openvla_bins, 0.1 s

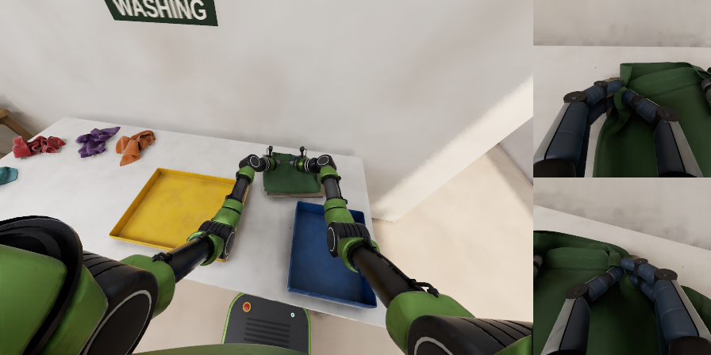R 163 -98 1002, -11 -28 95, 98 -21 6, 0, tips 0 -6 144, 12 7 146, -12 10 146. L 27 -100 1004, 14 -27 95, 97 23 -8, 0, tips 0 6 144, 12 -9 146, -12 -9 146. Base. Head 8 52. Camera 789, 0 -61 -79

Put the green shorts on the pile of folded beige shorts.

130 128 128 128 128 128 0 128 127 129 128 129 128 128 128 129 128 128 128 128 128 128 0 128 128 128 128 128 128 128 128 128 128 128 128 128 128
